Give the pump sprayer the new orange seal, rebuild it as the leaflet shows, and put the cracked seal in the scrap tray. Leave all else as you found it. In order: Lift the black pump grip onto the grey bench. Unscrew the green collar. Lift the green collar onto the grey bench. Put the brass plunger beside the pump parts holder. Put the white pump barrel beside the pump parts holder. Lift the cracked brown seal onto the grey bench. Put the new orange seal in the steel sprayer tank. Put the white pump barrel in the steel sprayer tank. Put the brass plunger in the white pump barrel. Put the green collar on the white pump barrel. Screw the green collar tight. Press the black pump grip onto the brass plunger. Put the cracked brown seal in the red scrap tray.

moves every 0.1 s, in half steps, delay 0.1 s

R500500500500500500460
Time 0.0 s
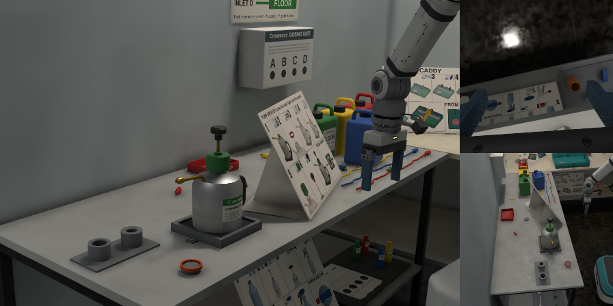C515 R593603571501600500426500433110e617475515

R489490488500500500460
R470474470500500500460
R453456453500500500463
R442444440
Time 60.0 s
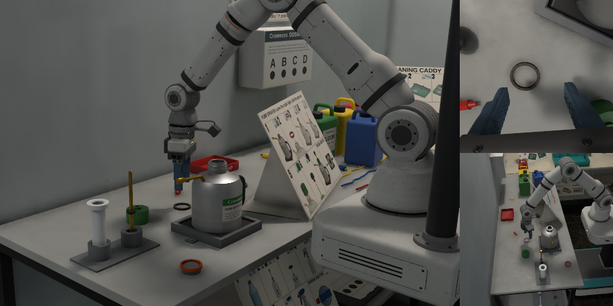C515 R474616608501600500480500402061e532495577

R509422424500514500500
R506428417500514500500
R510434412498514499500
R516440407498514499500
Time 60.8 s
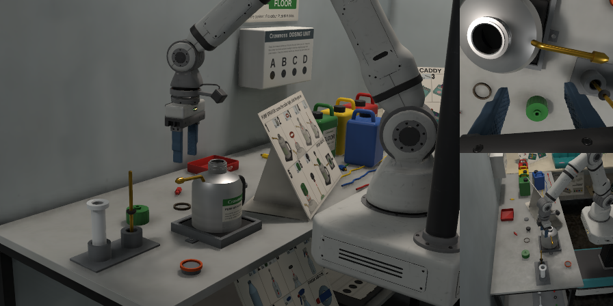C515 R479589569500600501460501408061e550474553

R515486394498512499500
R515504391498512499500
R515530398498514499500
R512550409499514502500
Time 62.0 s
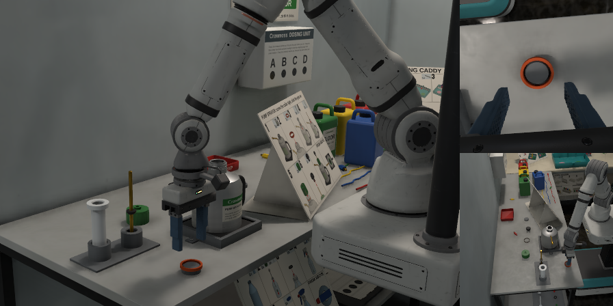C515 R484623523501600500438501422061e534484531

R500522493
R500506500500502500500
hold
R500498500
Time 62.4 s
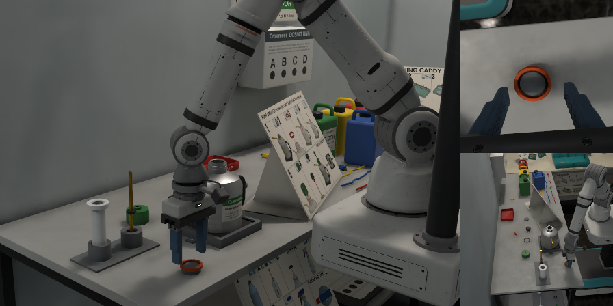C515 R484627521501600500437501422061e530488529

R500500500
R503504502
R505508503
R504510501
R503512499
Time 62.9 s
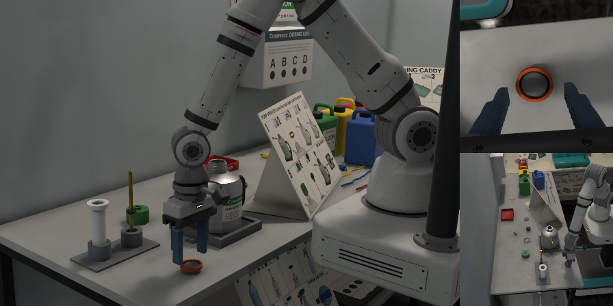C515 R485628522501600500437500422061e530488530

R503518502
R503522502
R502514501
hold
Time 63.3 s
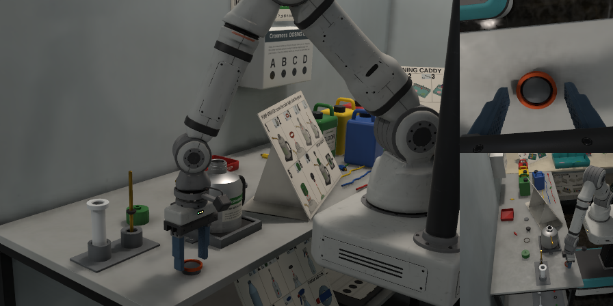C515 R485632522501600500437501422061e527491529

hold
R500500500500500500460
R500500500500500500460
R500500500500500500460
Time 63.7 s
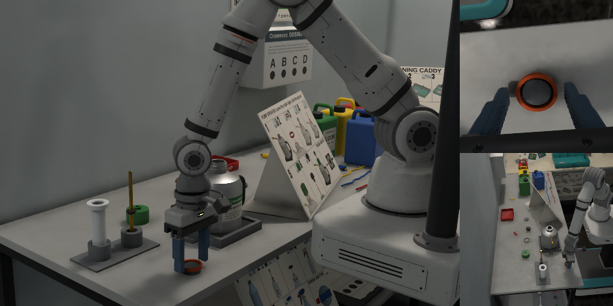C515 R486633522501600500437501422058e527491529

R500500500500500500460
R500500500500500500460
R500500500500500500490
R500500500500500500490
R500500500500500500490
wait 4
R501474498
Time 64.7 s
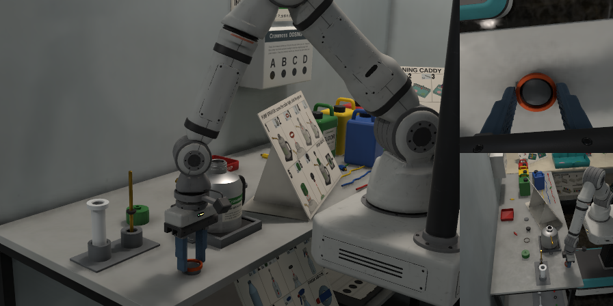C515 R486633522501600500437500422044e527491529

R500444500
R505418511
R507406525
R510404538
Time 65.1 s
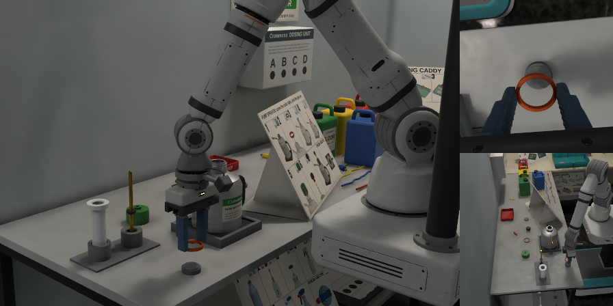C515 R486619524500600500437500422044e534484531

R512410552
R516418565
R519426574
R519436581
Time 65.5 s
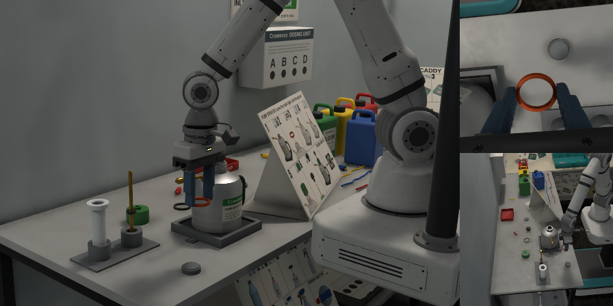C515 R490598538500600499437500422044e554472540

R516444586
R513454590
R514464592
R515476588
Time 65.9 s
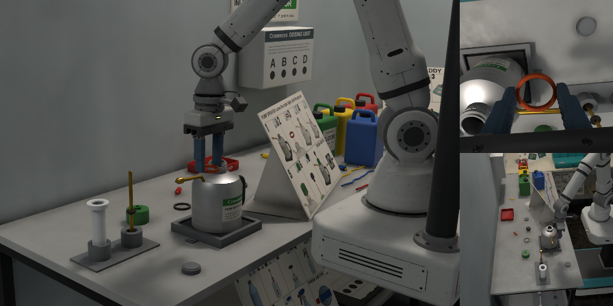C515 R493589554501600499437500422044e562469545

R515486581
R512496571
R510506560
R505514545
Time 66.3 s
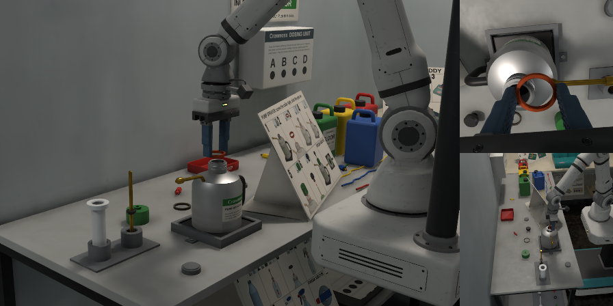C515 R496586571501600499437500422044e565468550

R503520531
R500518517
R501514506
R502508501
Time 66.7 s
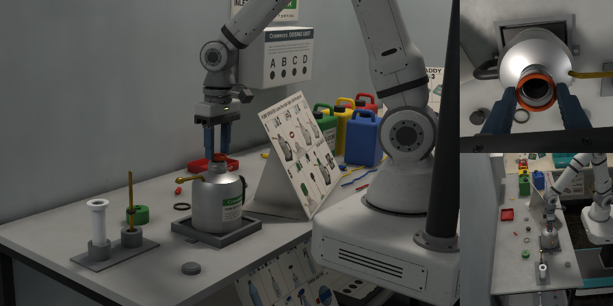C515 R497590577501600500437500422044e562469553

hold
hold
hold
R500504500
R500508500
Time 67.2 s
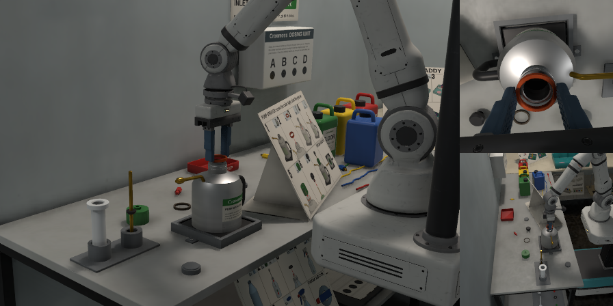C515 R497591577501600500437500422044e562469553

R501508498
R503506499
hold
hold
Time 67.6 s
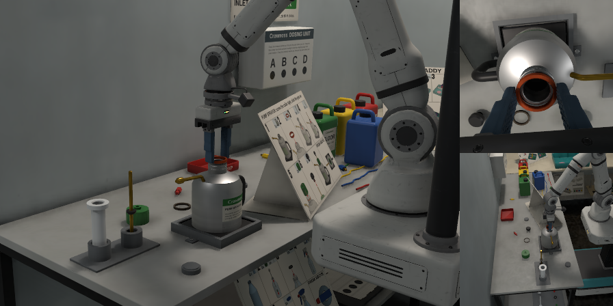C515 R497592577500600500437500422044e561470554

R504502498
R504498498
R502500497
hold
R498504499
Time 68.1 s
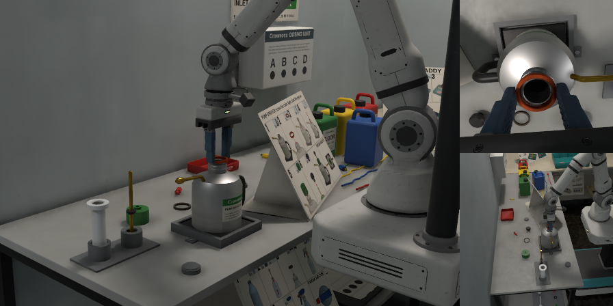C515 R498592577501600500437500422044e562470553

R498508499
R499508497
hold
hold
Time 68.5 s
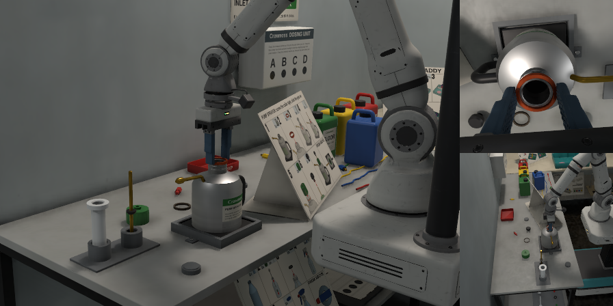C515 R497593576501600500437501422044e561470554

R499500497498500499518
hold
hold
hold
